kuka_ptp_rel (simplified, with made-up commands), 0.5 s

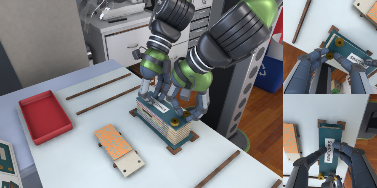R joints -46 15 58 -33 -44 -126, 461 116 93, 0 0 -100, -98 -18 0, 13, tips 0 -16 144, 12 15 145, -12 15 145. L joints 11 -5 83 41 -70 95, 439 220 96, -1 0 -100, 46 -89 0, 10, tips 0 16 146, 12 -11 147, -12 -11 147. Torso joints 814. Base. Camera 748 465 446, -46 -66 -60, -81 59 -3

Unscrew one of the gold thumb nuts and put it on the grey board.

R: GRIP(17.8)
L: PTP_REL {A1 -4.59, A2 -4.19, A3 4.01, A4 -12.51, A5 19.61, A6 33.65}
L: GRIP(0.0)
